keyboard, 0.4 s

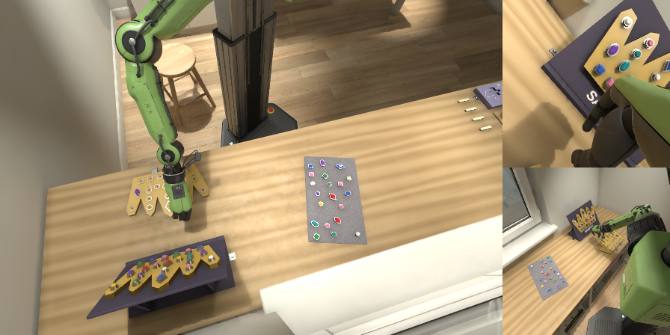R -226 819 213, -23 96 -19, 35 -10 -93, 15, tips 15 26 124, 15 68 125, 6 43 74, -10 40 66. Base. Camera 882, 0 91 42, 100 0 0

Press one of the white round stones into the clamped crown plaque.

> d94 w4 k2 q2 l2
